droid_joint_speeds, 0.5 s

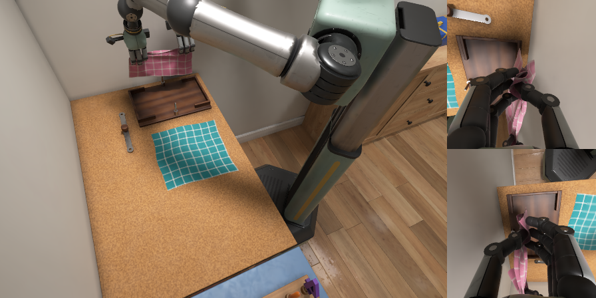R joints 108 11 -120 76 -75 23 18, 602 -112 236, -3 -9 -100, -69 72 -4, 0, tips 0 3 143, 23 16 145, 0 19 147, -23 11 145. L joints 101 3 -119 50 -55 24 -80, 744 22 238, 22 -21 -95, 65 -69 31, 0, tips 0 -4 141, 23 -13 145, 0 -21 146, -23 -5 145. Torso joints 792. Base. Camera 160 787 903, 14 -57 -81, -94 -33 7

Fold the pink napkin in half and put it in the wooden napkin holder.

[0.00, 0.00, 0.00, 0.00, 0.00, 0.00, 0.00, 1.00, 0.000, 0.000, 0.000, 0.000, 0.000, 0.000, 0.000, 0.000, 0.000, 0.000, 0.000, 0.000, 0.00, 0.00, 0.00, 0.00, 0.00, 0.00, 0.00, 1.00, 0.000, 0.000, 0.000, 0.000, 0.000, 0.000, 0.000, 0.000, 0.000, 0.000, 0.000, 0.000, 0.000, 0.000, 0.000, 0.000]
